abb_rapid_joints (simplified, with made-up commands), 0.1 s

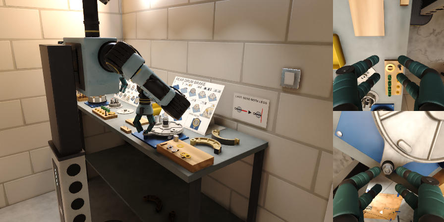R joints 43 26 -81 120 52 -102 139, 268 -45 68, -9 -8 -99, 63 -78 0, 26, tips 18 -21 131, 19 21 131, -19 20 131, -19 -20 131. L joints 82 99 -89 140 -95 85 -137, 303 335 200, 0 0 -100, -100 -3 0, 32, tips 19 24 131, 19 -24 131, -19 -24 131, -19 23 131. Torso joints 811. Base. Camera -319 -1090 527, 55 79 -29, 82 -57 0
T_ROB_R: MoveAbsJ [43.4,26.1,-81.5,119.5,52.3,-102.3,139.2], v10, fine, tool0;
T_ROB_R: g_MoveTo 25.6;
T_ROB_R: Set_thumb [18.4,-21.0,131.2];
T_ROB_R: Set_index [18.6,20.8,131.1];
T_ROB_R: Set_middle [-18.6,20.2,131.0];
T_ROB_R: Set_ring [-18.6,-20.3,130.8];
T_ROB_L: MoveAbsJ [82.1,99.0,-89.2,139.9,-94.6,84.9,-137.4], v10, fine, tool0;
T_ROB_L: g_MoveTo 31.7;
T_ROB_L: Set_thumb [18.9,23.8,131.2];
T_ROB_L: Set_index [18.6,-24.1,131.4];
T_ROB_L: Set_middle [-18.6,-23.6,130.7];
T_ROB_L: Set_ring [-18.6,23.4,131.0];
Set_torso [811.4];
Set_base [0.0,0.0,0.0];

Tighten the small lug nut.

T_ROB_R: MoveAbsJ [43.8,26.1,-81.8,119.7,52.6,-102.4,137.5], v20, fine, tool0;
T_ROB_R: g_MoveTo 25.3;
T_ROB_R: Set_thumb [19.1,-20.7,130.8];
T_ROB_R: Set_index [18.6,20.7,131.1];
T_ROB_R: Set_middle [-18.6,19.8,131.3];
T_ROB_R: Set_ring [-18.6,-20.7,130.9];
T_ROB_L: Set_thumb [18.4,24.4,131.1];
T_ROB_L: Set_index [18.6,-24.0,131.4];
T_ROB_L: Set_middle [-18.6,-24.2,130.8];
T_ROB_L: Set_ring [-18.6,23.9,131.1];
Set_base [-0.2,-0.2,0.0];
